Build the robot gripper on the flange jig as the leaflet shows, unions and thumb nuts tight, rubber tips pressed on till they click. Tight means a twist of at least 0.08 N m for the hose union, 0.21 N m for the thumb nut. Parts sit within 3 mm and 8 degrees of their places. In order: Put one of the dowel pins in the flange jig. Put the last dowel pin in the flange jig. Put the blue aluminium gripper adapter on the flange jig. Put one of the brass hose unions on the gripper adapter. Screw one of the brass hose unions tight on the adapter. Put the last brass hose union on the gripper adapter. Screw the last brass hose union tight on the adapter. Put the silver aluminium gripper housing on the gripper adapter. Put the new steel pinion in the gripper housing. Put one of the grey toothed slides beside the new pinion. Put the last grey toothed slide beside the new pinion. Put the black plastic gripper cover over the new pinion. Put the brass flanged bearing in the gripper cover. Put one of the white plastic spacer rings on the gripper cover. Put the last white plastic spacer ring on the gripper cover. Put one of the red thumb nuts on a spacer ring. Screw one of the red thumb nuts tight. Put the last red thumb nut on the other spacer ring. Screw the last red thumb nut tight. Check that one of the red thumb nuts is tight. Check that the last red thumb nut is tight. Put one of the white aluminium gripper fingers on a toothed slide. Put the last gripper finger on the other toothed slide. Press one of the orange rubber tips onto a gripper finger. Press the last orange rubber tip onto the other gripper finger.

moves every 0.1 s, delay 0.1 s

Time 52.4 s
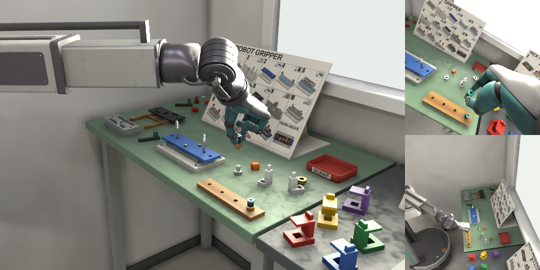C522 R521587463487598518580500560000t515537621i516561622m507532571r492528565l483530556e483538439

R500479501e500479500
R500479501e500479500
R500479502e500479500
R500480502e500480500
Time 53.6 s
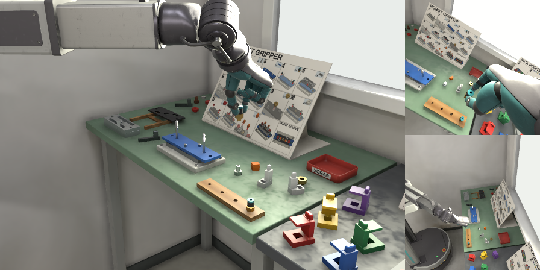C522 R521572463487598518580500560000t515537621i516561622m507532571r492528565l483530556e483524439

R496493516500496500500
R493504527500492500500
R490518537501487500500
R489528544501482501500
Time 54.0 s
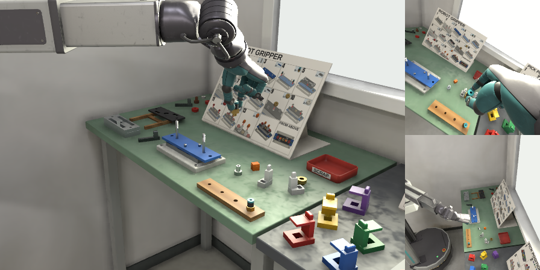C522 R518574473485598516572500569000t515537621i516561622m507532571r492528565l483530556e484526446

R488533547501479501500
R488535547501477500500t503514495m500501499r500501498
R488536547502476500500
R490535545502477501500
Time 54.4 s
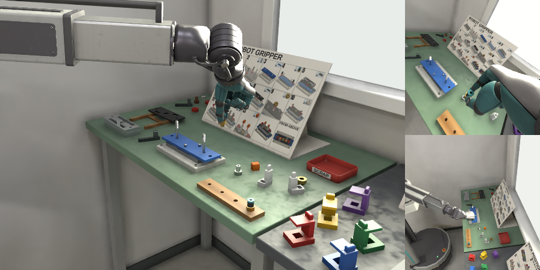C522 R513589493480597512546499589000t515537621i516561622m507532570r492529565l483530556e489539461

R490535542501479501500
R491533537501482500500
R493531531501486500500
R495528523501490501500
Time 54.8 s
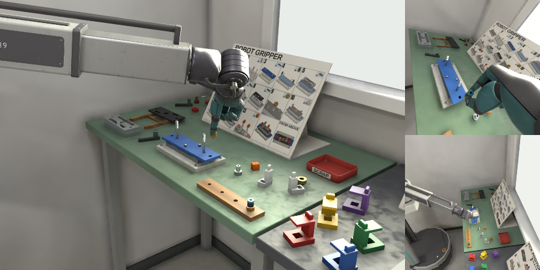C522 R509603509476597507520498598000t516537621i516561622m507533570r492529564l483530556e495552475

R496526515500493501500
R498522509500496500500
R499518503500498500500
R500510500
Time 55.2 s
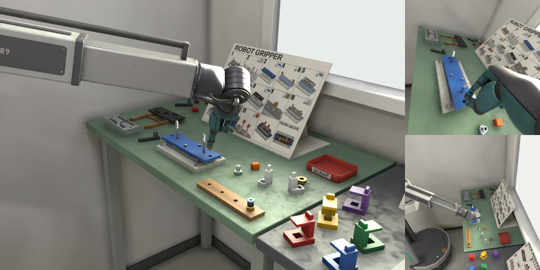C522 R508613513475597505513498599000t516537621i516561622m507533570r492529564l483530556e496561479

hold
hold
hold
R501503501499500499500
R501506501497500499500
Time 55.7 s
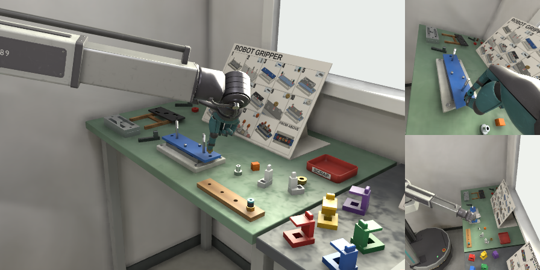C522 R508615513476597505512498599000t516537621i516561622m507533570r492529564l483530556e497562479

R501505501
R501503501
R500502501
R500502501
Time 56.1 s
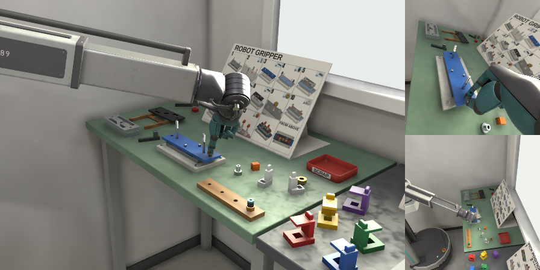C522 R508616513476597503512500599000t516537621i516561622m507533570r492529564l483530556e497563480

R500502501
R500502501
hold
Rt501515494
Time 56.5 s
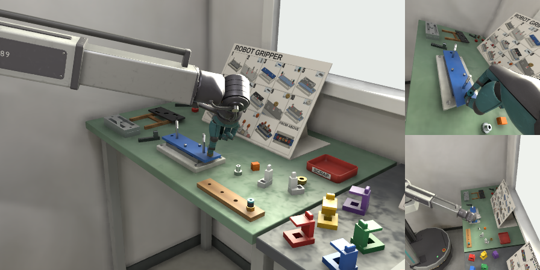C522 R508617513476597503513500599000t515537622i516561622m507533570r492529564l483530556e497564480

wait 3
R500501501
R500501501500501500500
R500501500500504500500
R500501500500513501500
R500501500500523500500
R499501499500534500500
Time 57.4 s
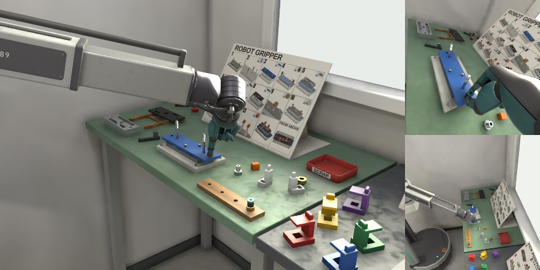C522 R508617513476597507531500595000t515537622i516561622m507533570r492529564l483530556e491564478

R498501498500543500500
R498501499500547500500
R497501499499548499500
R497501499499547499500
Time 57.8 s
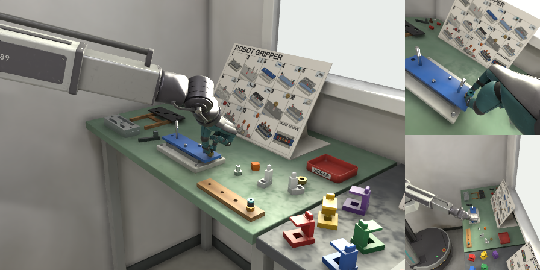C522 R508617512485597521583501555000t514537621i516561622m507533570r492529564l483530556e470563480

R497501500500545499500
R497501501500544499500
R498502502499541500500
R498502503499540500500
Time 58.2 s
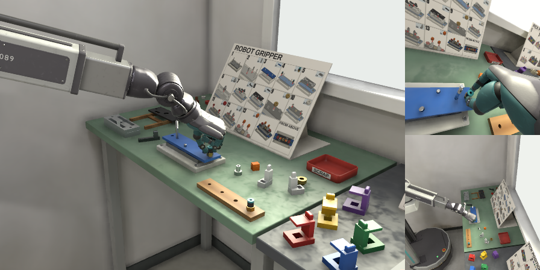C522 R507617512500597526600501495000t514537621i516561622m507533570r492529564l483530556e456562490

R498502503499542500500
R499501502499537499500t504515494
R500501502498521499500
R501501501
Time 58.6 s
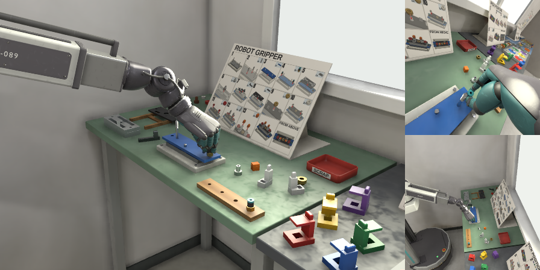C522 R507617512513597522586500449000t514537621i516561622m507533570r492529564l483530556e453563503

hold
hold
R501500502499497501500t502509497i501491498
R502499502498491501500t500502500i500498500r500500499
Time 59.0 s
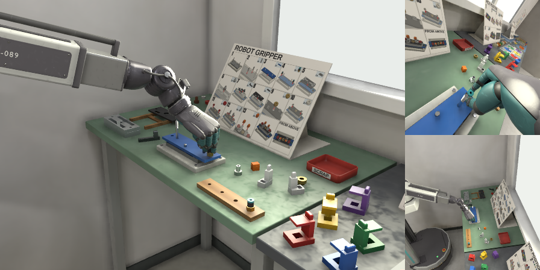C522 R507617513512597521586500450000t514537621i516561622m507533570r492529564l483530556e453562503

R502499501498479501500t500499500i500501500r500500501
R502500501499467501500r499500500
R503501500500461500500t500500499r500500499
R503500499500459500500t500499500i500501500r500500499
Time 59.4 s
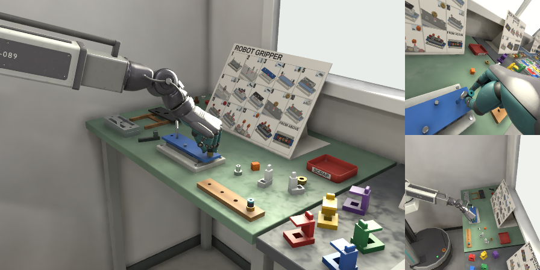C522 R507617513502598522599501490000t514535622i516563622m507533570r492529565l483530556e456562494

R503499499500459500500t500496500i499504501
R504499500501458500500
R504500501501451500500t500496500i499502500m500500503r500500502l500500502
R503500502501443500500i500499500m500500507r499501505l499500508
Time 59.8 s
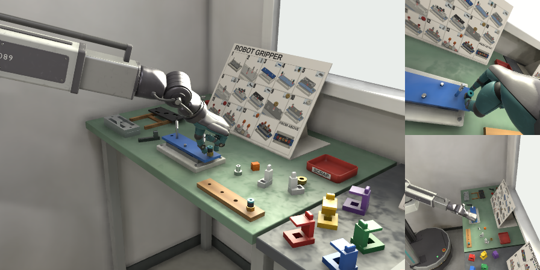C522 R508617512488598518585501552003t514531622i515567623m507533570r492529566l483530557e468562482

R503500502501441501500t501499500m500502511r499501506l499500507
R503499503501441501500t501499500m500502507l500500507
R502500503501440501500r500501503l500502507
R501500503501447502500m499502507r500501503
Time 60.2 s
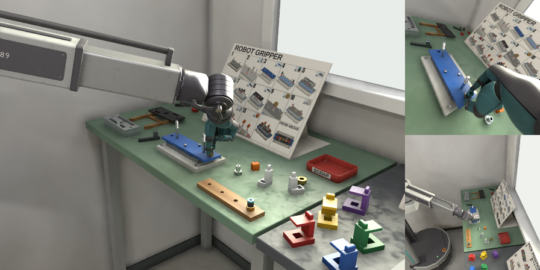C522 R508617513480598503515500599005t515530622i515566623m507534580r492530573l482530565e494563480

R501499502500469502500r500501503
Rr500501503l500501502
R499500501l500501502
Rr500500502
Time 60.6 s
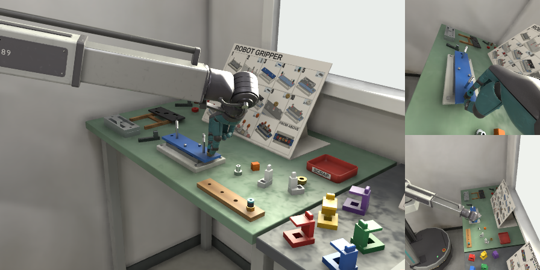C522 R508617513478598497488500599006t515530622i515566623m506536586r492532577l482532570e502563483

hold
Ri500499500l501500501
Rt500504500i501496499
R499500501500500501500i501495499
Rt500504500i500499500
Rt500504500i499507501
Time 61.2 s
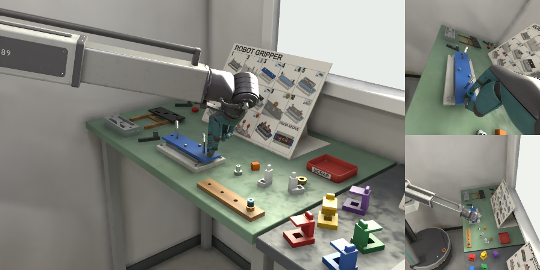C522 R508617513477597497488500599001t515533622i516562622m506536587r492531579l482532570e502564483

R500500501500506500500t500504500
R500500500500514500500t501506498i501496499m500500499r500500498l500500499
R499500499500529500500t501513495i502484497m500499496r500499496l501499497
R499500498499545500500t503520491i504477494m501498496r500499496l501499496
